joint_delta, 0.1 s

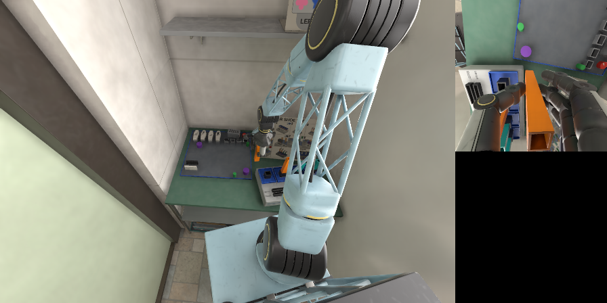R joints 23 26 10 126 -10 26 2, 572 -126 216, 5 -1 -100, 99 -13 5, 17, tips 0 -21 176, 30 28 178, 0 19 179, -30 28 178. Torso joints 605. Base. Camera 15 186 952, 62 -14 -77, -22 -98 0

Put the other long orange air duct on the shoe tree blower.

R566456514564508486429485t500509497i500501500m500487495r500501500
